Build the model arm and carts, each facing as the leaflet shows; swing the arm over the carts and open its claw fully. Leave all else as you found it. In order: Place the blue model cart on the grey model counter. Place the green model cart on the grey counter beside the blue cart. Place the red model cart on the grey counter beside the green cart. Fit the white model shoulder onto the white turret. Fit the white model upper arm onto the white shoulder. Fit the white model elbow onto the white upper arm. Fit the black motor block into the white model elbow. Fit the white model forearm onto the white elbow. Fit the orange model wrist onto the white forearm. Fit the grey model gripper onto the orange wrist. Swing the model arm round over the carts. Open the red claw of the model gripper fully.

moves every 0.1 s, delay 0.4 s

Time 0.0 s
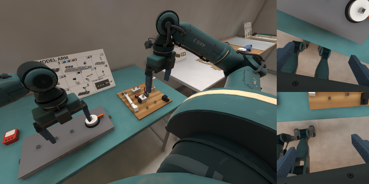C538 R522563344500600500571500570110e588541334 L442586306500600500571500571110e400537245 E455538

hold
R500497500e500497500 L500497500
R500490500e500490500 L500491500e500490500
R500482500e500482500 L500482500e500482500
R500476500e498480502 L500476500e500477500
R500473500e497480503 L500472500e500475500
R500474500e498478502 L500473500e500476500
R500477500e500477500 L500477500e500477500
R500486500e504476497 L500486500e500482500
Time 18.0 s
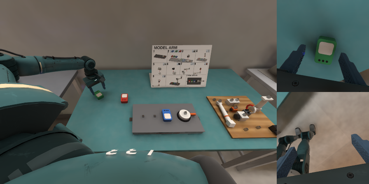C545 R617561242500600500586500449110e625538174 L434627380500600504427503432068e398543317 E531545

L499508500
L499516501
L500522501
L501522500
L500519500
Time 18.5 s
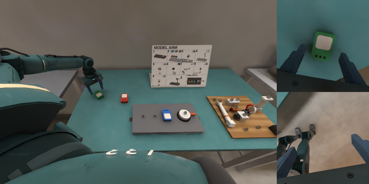C545 R617561242500600500586500449110e625538175 L431629381500600500429500430068e400543319 E531545

L501514501501500500476
L501507501
hold
L500500500
hold
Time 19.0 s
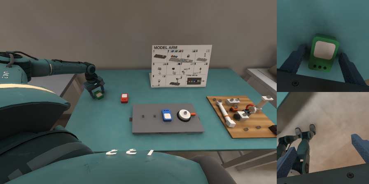C545 R617561242500600500586500449110e625538175 L431639381500600500429500430068e403546322 E531545

hold
L500499500
L502492499
L507484497500502500500
L521480490500506500500
L536481482499510500500
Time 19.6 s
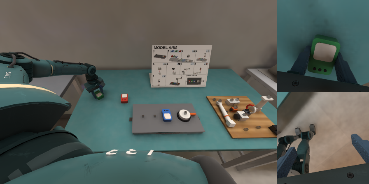C545 R617561242500600500586500449110e625538175 L431640382500600501429501430046e404546322 E531545

L548485477500512500500
L553487475500513500500
L554489473500512500500e512497511
L555490472499512500500
L554492471499511500500
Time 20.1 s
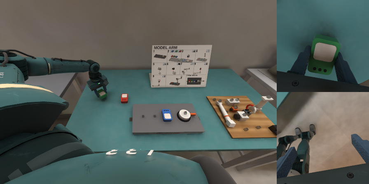C545 R617561242500600500586500449110e625538175 L441632376500600500422500437046e402544321 E531545

L555494471500511500500
L555495472500512500500
L556495473500512500500
L556496473499511500500e538501520
L556497472499511499500e542500519
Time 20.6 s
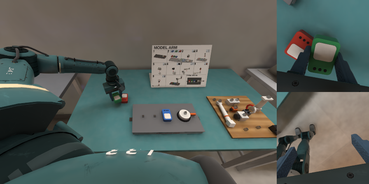C545 R617561242500600500586500449110e625538175 L470627362500600500411500455046e408544326 E531545

L556497473500512499500
L556497473500512500500
L553500475500512500500
L548503476500512500500
L537507480500511499500
